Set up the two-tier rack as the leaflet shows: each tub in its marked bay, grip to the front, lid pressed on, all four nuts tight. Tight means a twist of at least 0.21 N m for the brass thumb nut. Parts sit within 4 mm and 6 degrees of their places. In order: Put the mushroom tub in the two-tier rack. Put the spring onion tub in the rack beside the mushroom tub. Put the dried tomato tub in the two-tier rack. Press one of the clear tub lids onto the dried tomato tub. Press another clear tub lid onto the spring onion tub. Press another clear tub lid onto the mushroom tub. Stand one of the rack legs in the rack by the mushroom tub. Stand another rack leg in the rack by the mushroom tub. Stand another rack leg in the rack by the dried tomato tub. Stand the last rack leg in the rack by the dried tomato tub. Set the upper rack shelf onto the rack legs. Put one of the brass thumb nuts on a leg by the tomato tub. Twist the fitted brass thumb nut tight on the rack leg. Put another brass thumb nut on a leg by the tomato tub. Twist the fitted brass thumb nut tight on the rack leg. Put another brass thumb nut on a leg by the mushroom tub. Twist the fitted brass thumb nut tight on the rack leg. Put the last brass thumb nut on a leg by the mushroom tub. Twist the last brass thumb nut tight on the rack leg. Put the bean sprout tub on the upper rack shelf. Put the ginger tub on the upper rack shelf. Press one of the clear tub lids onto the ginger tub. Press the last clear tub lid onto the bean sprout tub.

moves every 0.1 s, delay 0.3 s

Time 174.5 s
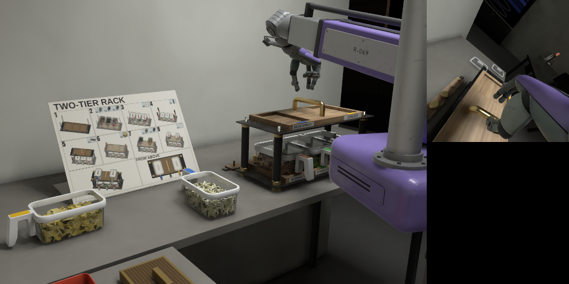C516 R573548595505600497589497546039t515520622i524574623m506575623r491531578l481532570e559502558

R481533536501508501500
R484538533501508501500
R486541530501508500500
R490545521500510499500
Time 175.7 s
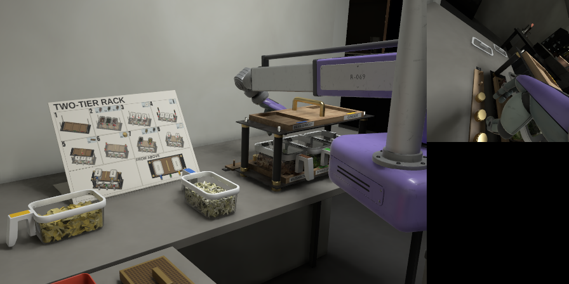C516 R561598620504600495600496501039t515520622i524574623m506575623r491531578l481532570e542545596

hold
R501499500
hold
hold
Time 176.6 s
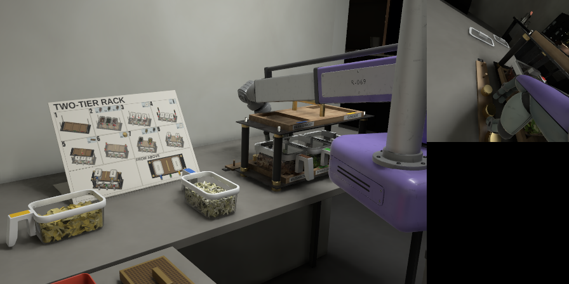C516 R562608620500600500600500496039t515521622i524574623m506575623r491531578l481532570e544553594

Rt500504500i500496500m500495500
R501499499i500496500m500495500
Rt500504500i500496500m500495500
Rt500504500i500495500m500495500
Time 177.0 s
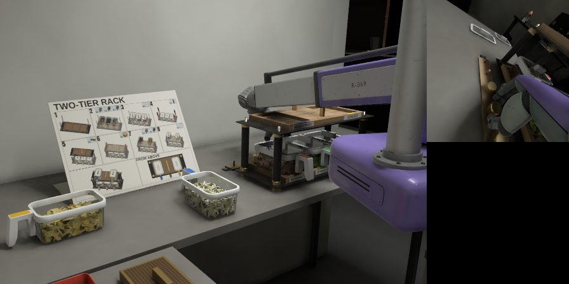C516 R562611620500600500600500496028t515526622i524569623m506569623r491531578l481532570e544556594

Rt500499500i500495500m501500500
Ri500495500m500501500
Rt500505499i500499500m500497499
Rt501511497i499498499m500494498r500499497l501499498
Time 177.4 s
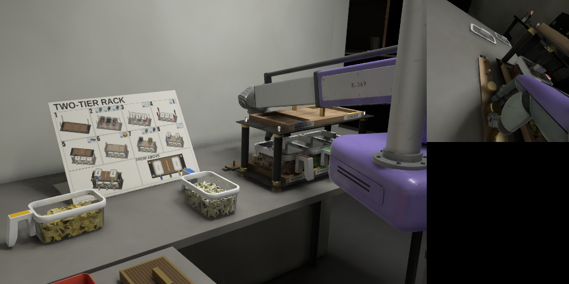C516 R562611620500600500600500496023t515527622i524565623m506565623r491531578l481532570e544556594

Rt501510498m500495499r500499496l502499496
Rt501508498m500497499r500499496
Rt501508498i500497500m500496499r500499496l502499496
Rt501509497i500496499m500495498r500499496l501499496
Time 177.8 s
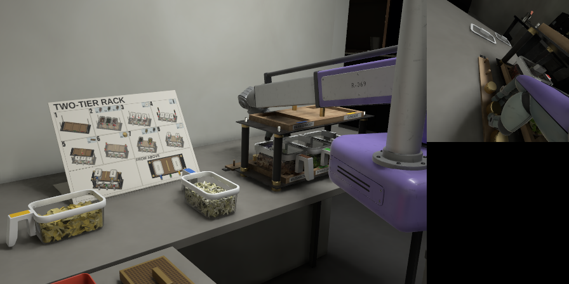C516 R562611620500600500600500496022t515528622i524564623m507565623r492530576l482532568e544556594

R501493499r500499496
R501483500499499500500r500499496l501500496
R500471501497498499500i499496499m499494498r500499496l501500497
R499460503494496496500t501509498r500499496l501500497
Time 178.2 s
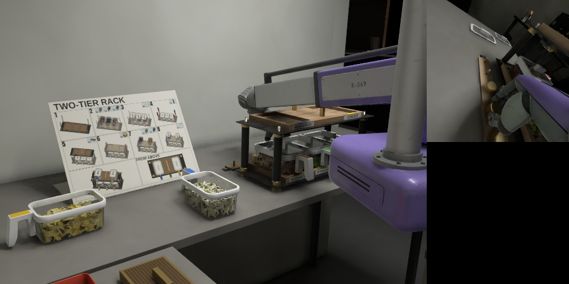C516 R562611620500600500600500496021t515528622i524564623m507565623r492529572l483530563e544555594

R497453505494493495500t501511497i499495499r500499496l500500497
R496448506497488498500t501512497i499494499m500493498r500500496
R496446506500485501500
R496447505502483503500r500500497l500501499
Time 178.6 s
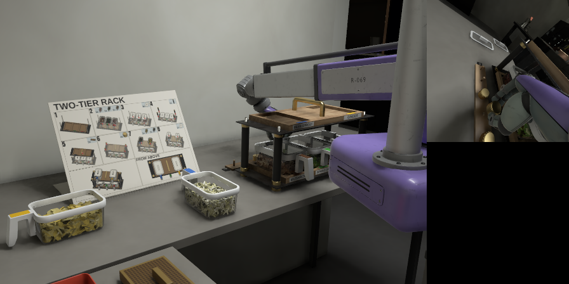C516 R561596621505600494600495503021t516529622i524564623m506565623r492528568l484530559e542543597

R497452505502482503500r500500497
R498461503502482502500
R500469501502482502500
R501475500501481501500
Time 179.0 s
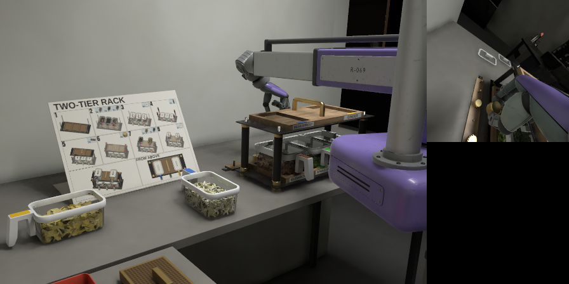C516 R559574624503600496596498526021t516529622i524564623m506565623r492528565l483531557e543524592

R502479499501481501500
R503481499501481500500
R506483499500481500500
R508484500500481501500
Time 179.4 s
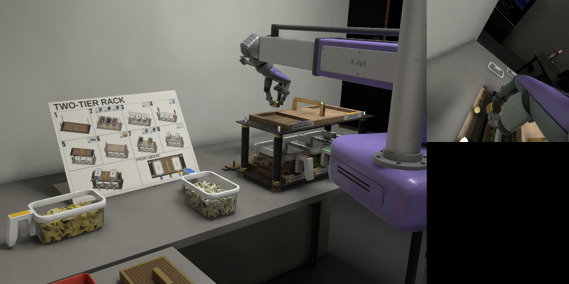C516 R559564624503600498586499551021t516529622i524564623m506565623r492528564l483531556e546514585

R510487500501482501500
R511489499501482501500
R513491500500481500500
R517494500500481500500
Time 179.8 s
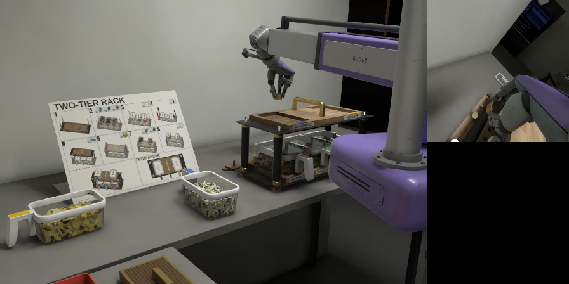C516 R561558625503600499569499573021t516529622i524564623m506565623r492528564l483531556e554509579

R520497500500481501500
R521498501501481501500
R521498501501481501500
R521499501500481501500
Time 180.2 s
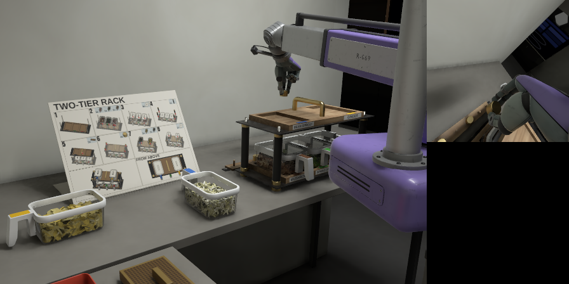C516 R567556625503600499546499589021t516529622i524564623m506565623r492528564l483531556e565507575

R521499501500482501500
R521499501500482500500
R521498500500481500500
R522498500500481501500
